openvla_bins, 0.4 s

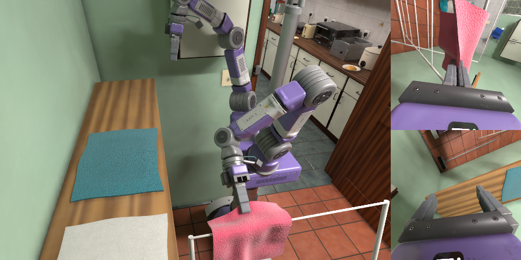R -90 -319 999, -15 85 51, 3 52 -85, 94. L 143 232 697, 17 91 -39, 11 -41 -91, 7. Camera 1883, 1 -80 -60

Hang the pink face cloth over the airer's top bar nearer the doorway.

128 128 128 128 128 128 255 128 151 144 135 128 127 0
